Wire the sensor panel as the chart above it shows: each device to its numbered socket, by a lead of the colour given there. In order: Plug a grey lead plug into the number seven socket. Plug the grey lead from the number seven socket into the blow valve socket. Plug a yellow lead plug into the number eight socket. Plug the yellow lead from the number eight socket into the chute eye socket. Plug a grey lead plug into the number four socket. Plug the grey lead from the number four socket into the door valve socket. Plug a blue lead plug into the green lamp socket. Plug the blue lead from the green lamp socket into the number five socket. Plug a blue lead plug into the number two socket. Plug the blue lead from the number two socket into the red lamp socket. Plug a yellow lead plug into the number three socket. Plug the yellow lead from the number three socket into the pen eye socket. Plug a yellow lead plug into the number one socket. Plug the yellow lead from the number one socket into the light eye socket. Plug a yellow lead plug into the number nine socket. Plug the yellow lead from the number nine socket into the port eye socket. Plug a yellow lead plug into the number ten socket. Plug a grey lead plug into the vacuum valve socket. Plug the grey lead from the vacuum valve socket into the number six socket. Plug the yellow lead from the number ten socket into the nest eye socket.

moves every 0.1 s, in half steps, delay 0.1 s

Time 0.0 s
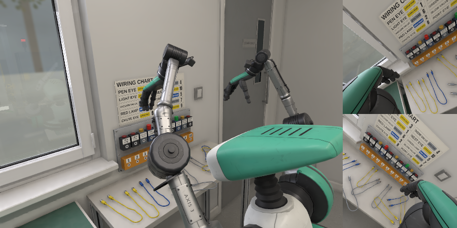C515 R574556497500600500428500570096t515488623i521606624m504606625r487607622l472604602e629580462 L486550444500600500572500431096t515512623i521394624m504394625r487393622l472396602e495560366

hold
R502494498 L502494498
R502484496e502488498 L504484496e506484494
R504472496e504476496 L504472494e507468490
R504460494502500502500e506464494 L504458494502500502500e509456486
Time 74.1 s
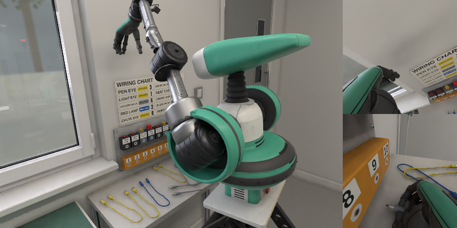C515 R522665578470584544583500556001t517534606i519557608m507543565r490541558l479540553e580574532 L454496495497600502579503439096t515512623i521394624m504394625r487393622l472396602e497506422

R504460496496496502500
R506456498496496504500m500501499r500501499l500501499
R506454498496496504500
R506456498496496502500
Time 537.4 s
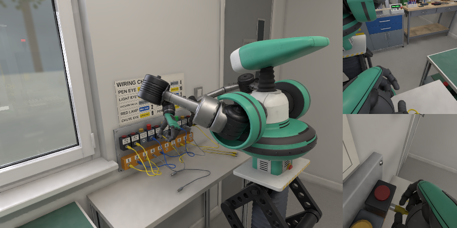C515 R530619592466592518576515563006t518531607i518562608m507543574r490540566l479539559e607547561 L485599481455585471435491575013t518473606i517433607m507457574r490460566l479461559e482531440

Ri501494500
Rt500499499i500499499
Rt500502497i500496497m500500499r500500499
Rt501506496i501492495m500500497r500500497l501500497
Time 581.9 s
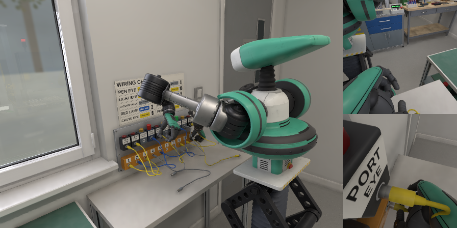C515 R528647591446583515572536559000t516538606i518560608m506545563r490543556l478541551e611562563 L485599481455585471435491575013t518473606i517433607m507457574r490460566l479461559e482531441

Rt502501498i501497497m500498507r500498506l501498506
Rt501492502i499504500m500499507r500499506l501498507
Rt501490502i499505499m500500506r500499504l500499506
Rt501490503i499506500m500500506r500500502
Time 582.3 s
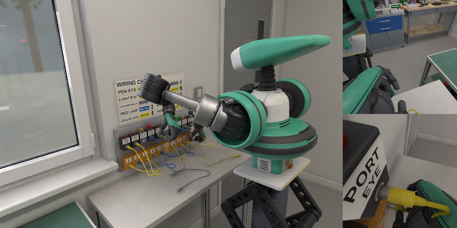C515 R529647591447583515572536559004t517534606i518562607m506543569r490541562l479539557e611562563 L485598481455585471435491575013t518473606i517433607m507457574r490460566l479461559e482531441

Rt500494500i499503500m500500502r500500502l500500502
Rt500497499m500500503r500500502
Rt500499498i500499500r500500502
Ri500499500
Rt500501499r500499501
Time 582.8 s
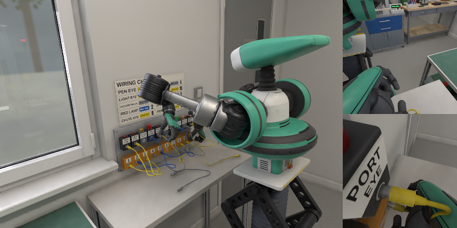C515 R528647591446583515572536559014t518526606i517566608m506543574r490541564l479539560e611562563 L485598481455585471435491575013t518473606i517433607m507457574r490460566l479461559e482531441

Rr500499501
Rt500502500
R500500502
R498498504t499501500
R496498504498498498500t499501500
R498496502
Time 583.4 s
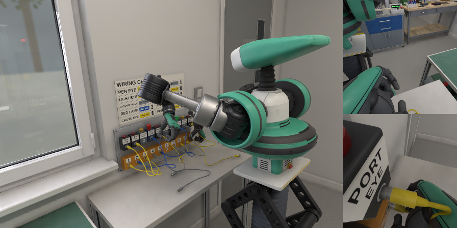C515 R528647591446583515572536559011t518528606i517565608m506543574r490540566l479539560e611562563 L485598481455585471435491575013t518473606i517433607m507457574r490460566l479461559e482531441

R502496498t500501501
R506496496
R506496494
R506496492
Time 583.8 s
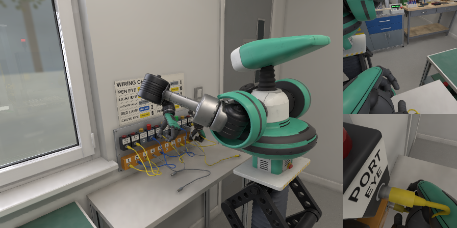C515 R529646591447583514572536560010t517529607i517565608m506543574r490540566l479539560e612562563 L485599481455585471435491575013t518473606i517433607m507457574r490460566l479461559e482531441

R509496490
R508494492
R508492494
R506492494
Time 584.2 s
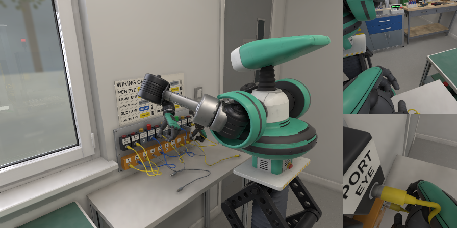C515 R530645589447584514572536560010t517529607i517565608m506543574r490540566l479539560e613561564 L485599481455585471435491575013t518473606i517433607m507457574r490460566l479461559e482531441

R506490494t500499499
R506490496
R506490496
R506492496
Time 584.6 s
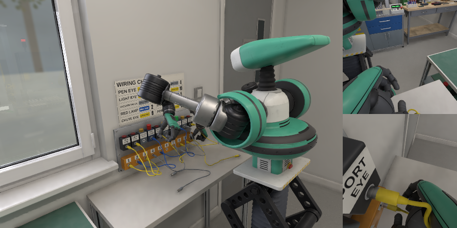C515 R532643588447584514572536560011t517529606i517565608m506543574r490540566l479539560e615560564 L485599481455585471435491575013t518473606i517433607m507457574r490460566l479461559e482531441

R506492498
R506494498
R508496498t501500501
R508498500
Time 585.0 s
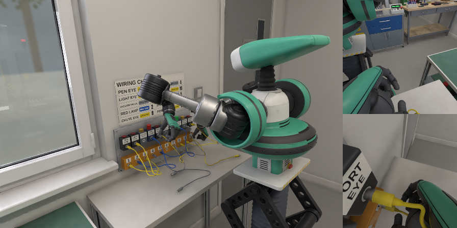C515 R533642588447584514572536560011t517529606i517565608m506543574r490540566l479539560e616559564 L485599481455585471435491575013t518473606i517433607m507457574r490460566l479461559e482531441

R508498502
R510498503
R512498503
R510496505t500501500
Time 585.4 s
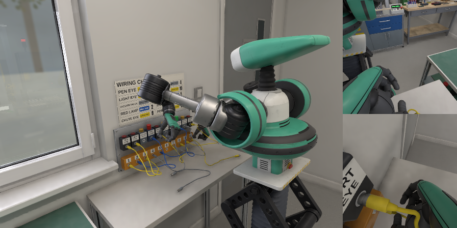C515 R535642588447584514572536560011t518528607i517565608m506543574r490540566l479539560e618559565 L485599481455585471435491575013t518473606i517433607m507457574r490460566l479461559e482531441

R510498507
R510498507
R512500507t499500499
R510498507
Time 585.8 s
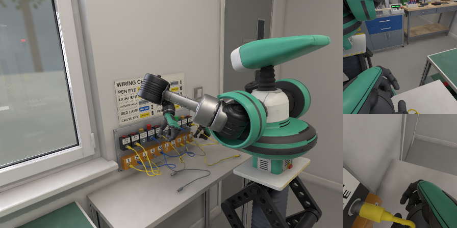C515 R537642590447584514572536560010t518529607i517565608m506543574r490540566l479539560e620558565 L485599481455585471435491575013t518473606i517433607m507457574r490460566l479461559e482531441

R510498507t499500500
R510498507
R510500507
R508500506
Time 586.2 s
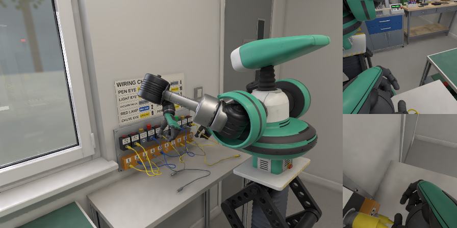C515 R539642591447584514572536560010t517529607i517565608m506543574r490540566l479539560e622558565 L485599481455585471435491575013t518473606i517433607m507457574r490460566l479461559e482531441

R508500506
R506498506
R504498504
hold
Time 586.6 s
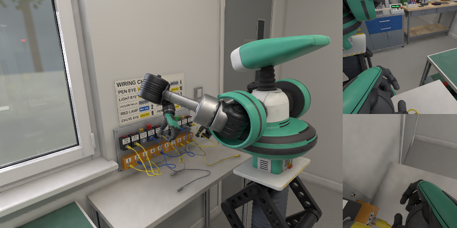C515 R541642593447584513572536560010t517529607i517565608m506543574r490540566l479539560e624558566 L485599481455585471435491575013t518473606i517433607m507457574r490460566l479461559e482531441

R500500502
hold
hold
hold
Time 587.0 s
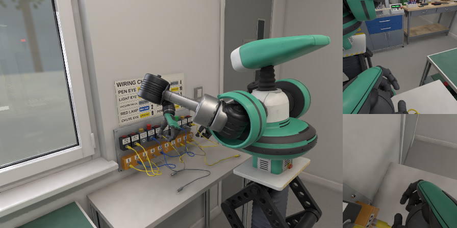C515 R541642593447584514572536560010t517529607i517565608m506543574r490540566l479539560e624558566 L485599481455585471435491575013t518473606i517433607m507457574r490460566l479461559e482531441

hold
R504496500500502500500t500499500
R508492500502502500500
R512490505504504498500
R518488507506504498500
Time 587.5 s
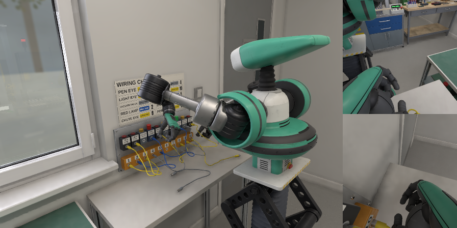C515 R542641593447584515573535559011t517528607i517565608m506543574r490540566l479539560e625558566 L485599481455585471435491575013t518473606i517433607m507457574r490460566l479461559e482531441

R522486507506506498500
R524484507508506498500
R528482510510508499500
R531482510510510497500
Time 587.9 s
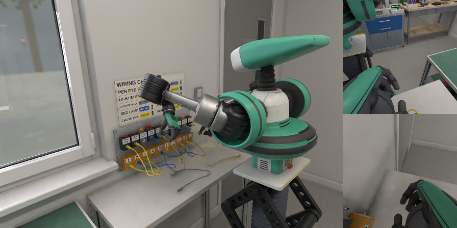C515 R546637595449583522575531558011t517528607i517565608m506543574r490540566l479539560e627556566 L485599481455585471435491575013t518473606i517433607m507457574r490460566l479461559e482531441

R532484508510510497500
R530488506510510497500
R526492499508514496500
R524496497504520496500
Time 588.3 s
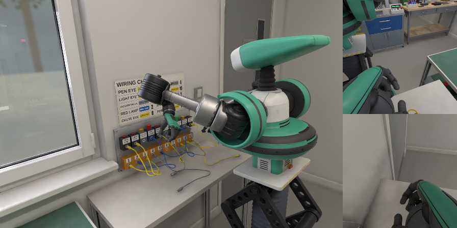C515 R553634597453582532581525554011t517528607i517565608m506543574r490540566l479539560e631555566 L485599481455585471435491575013t518473606i517433607m507457574r490460566l479461559e482531441

R522498495502522494500
R520498495500524494500e484496499
R520498493500524496500
R522496495500524496500
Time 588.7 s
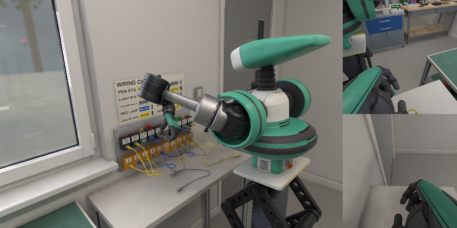C515 R558634597462583540589522540011t517528607i517565608m506543574r490540566l479539560e629555566 L485598481455585471435491575013t518473606i517433607m507457574r490460566l479461559e482531441

R524498493500526494500
R522496493500526494500
R521498491500524494500
R523498491500524494500
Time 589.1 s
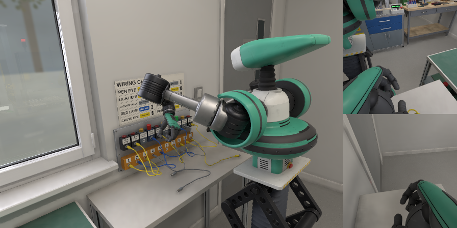C515 R564633595473584546596518522011t517528607i517565608m506543574r490540566l479539560e627555566 L485599481455585471435491575013t518473606i517433607m507457574r490460566l479461559e482530441

R523498491500524496500
R521498489500524496500
R521498487500526494500
R521498487500526494500
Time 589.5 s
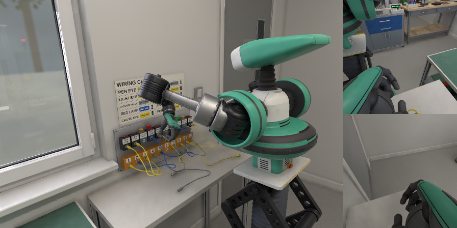C515 R569633593485585551599514505011t517528607i517565608m506543574r490540566l479539560e626556566 L485598481455585471435491575013t518473606i517433607m507457574r490460566l479461559e482530441

R521500487500524494500
R521500487502524496500
R521500487502524496500
R519500485500524494500
